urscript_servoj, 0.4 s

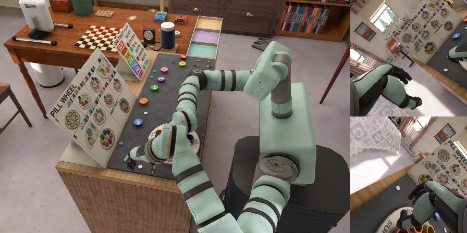R joints 109 16 -64 90 94 -121 126, 518 139 62, 1 -1 -100, 99 12 1, 18, tips 14 16 91, 14 57 91, 5 36 63. L joints 105 99 -53 116 124 -99 73, 510 300 209, 0 0 -100, -100 7 0, 45, tips 13 -11 105, 18 -69 106, 3 -68 105. Torso joints 114. Camera 325 713 881, 15 -68 -72, -98 -22 1
servoj([1.9111, 0.2794, -1.1254, 1.5702, 1.6379, -2.1096, 2.1907]) # right
rq_move(197) # right
set_thumb([0.014, 0.016, 0.091]) # right
set_index([0.014, 0.057, 0.091]) # right
set_middle([0.005, 0.036, 0.063]) # right
servoj([1.8293, 1.7291, -0.9172, 2.0329, 2.1628, -1.7219, 1.2799]) # left
rq_move(112) # left
set_thumb([0.013, -0.011, 0.105]) # left
set_index([0.018, -0.069, 0.106]) # left
set_middle([0.003, -0.068, 0.105]) # left
set_torso([0.114])

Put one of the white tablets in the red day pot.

servoj([1.8552, 0.2287, -1.0920, 1.4477, 1.4729, -1.9587, 1.9239]) # right
rq_move(213) # right
set_thumb([0.014, 0.020, 0.091]) # right
set_index([0.014, 0.056, 0.091]) # right
rq_move(111) # left
set_thumb([0.013, -0.010, 0.105]) # left
set_middle([0.003, -0.069, 0.106]) # left
